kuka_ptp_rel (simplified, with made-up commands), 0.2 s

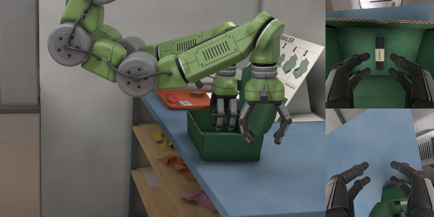R joints 18 -25 81 63 63 -149 -114, 465 -313 125, 11 0 -99, -92 38 -10, 45, tips 18 -30 147, 18 31 146, -18 31 146, -18 -30 147. L joints -31 -7 63 55 125 142 61, 456 -32 67, 1 0 -100, 9 100 0, 40, tips 18 28 147, 18 -28 147, -18 -28 146, -18 28 147. Torso joints 741. Base. Camera -69 -1469 531, 22 94 -27, 97 -22 5

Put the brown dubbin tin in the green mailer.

R: PTP_REL {A1 -0.02, A2 0.05, A3 -0.02, A4 -0.05, A5 -0.01, A6 0.00, A7 0.01}
R: GRIP(44.6)
L: PTP_REL {A1 0.75, A2 -1.01, A3 6.92, A4 -3.40, A5 -4.73, A6 5.95, A7 -6.00}
L: GRIP(40.7)
